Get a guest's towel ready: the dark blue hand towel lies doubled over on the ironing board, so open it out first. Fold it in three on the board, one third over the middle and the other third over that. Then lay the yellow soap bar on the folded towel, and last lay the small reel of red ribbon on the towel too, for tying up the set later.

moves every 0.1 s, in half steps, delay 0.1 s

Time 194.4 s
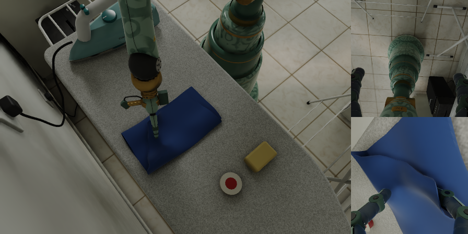C569 R489656301508583445481555581036t500477597i500523597e486569362 L618598354500600500422500437083t500550596i500451597e653578401

hold
hold
R499498506t500505500i500495500
R498500508
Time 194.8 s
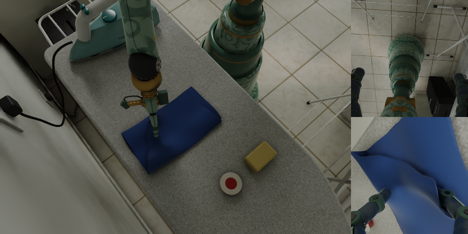C569 R489656301508583445481555581034t500477597i500523597e486569362 L618598354500600500422500437083t500550596i500451597e653578401

R498500508t500505500i500495500
R500500507t500506500i500495500
R500500507t500506500i500495500
R500500507t500506500i500495500
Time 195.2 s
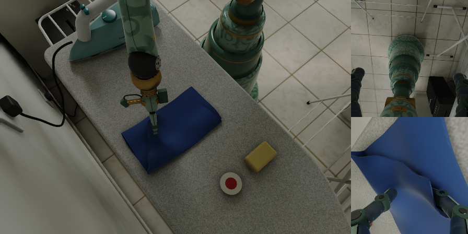C569 R489656302508583445481555581021t500485597i500517597e486569363 L618598354500600500422500437083t500550596i500451597e653578401

R498500508t500506500i500495500
R498500508t500506500i500495500
R500500507t500506500i500495500
R500500507t500506500i500495500
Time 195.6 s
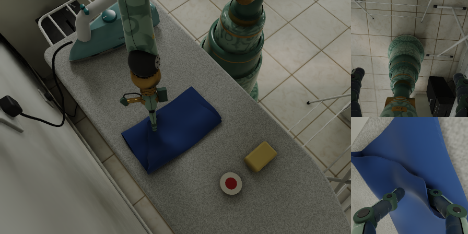C569 R488657303508583445481555581008t500492597i500511597e485569364 L618598354500600500422500437083t500550596i500451597e653578401

R500500507t500506500i500495500
R498500508t500506500i500495500
Rt500506500i500495500
R499500506t500506499i500494499
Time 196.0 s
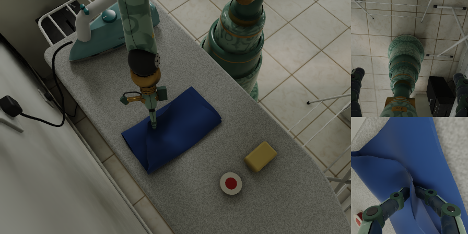C569 R488657304508583445481555581001t500497598i500508598e485569364 L618598354500600500422500437083t500550596i500451597e653578401

R499500506i500492499
hold
Rt500509496i500489496
Rt500516491i500480489
